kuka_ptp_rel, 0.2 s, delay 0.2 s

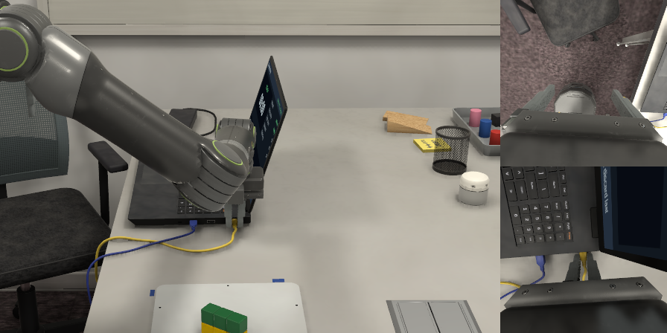R joints -3 53 85 55 -70 -7, 423 -552 23, 24 1 -97, 4 -100 0, 12. L joints 60 -19 56 -4 -113 27, 604 -53 199, 0 0 -100, 0 -100 0, 110. Torso joints 710. Camera -1109 -566 778, 92 -1 -38, -1 -100 0

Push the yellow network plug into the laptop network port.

R: PTP_REL {A1 0.61, A2 -0.34, A3 -0.52, A4 -0.28, A5 -0.30, A6 -0.27}
R: GRIP(0.1)
L: PTP_REL {A1 0.13, A2 0.08, A3 -0.32, A4 0.13, A5 0.17, A6 0.06}
